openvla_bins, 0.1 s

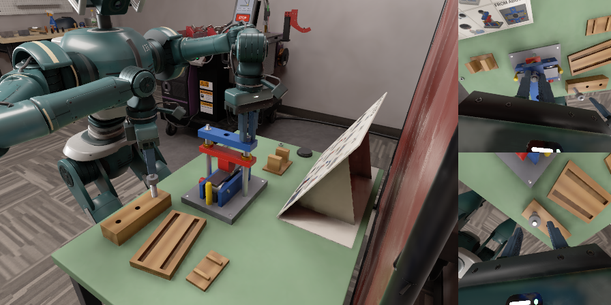R -201 27 724, -1 87 49, 38 46 -80, 50. L 46 -44 720, -1 88 48, -84 26 -49, 16. Base. Camera 522, 1 -87 -49

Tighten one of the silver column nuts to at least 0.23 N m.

128 128 128 128 128 128 115 128 128 128 127 128 128 72 128 128 128
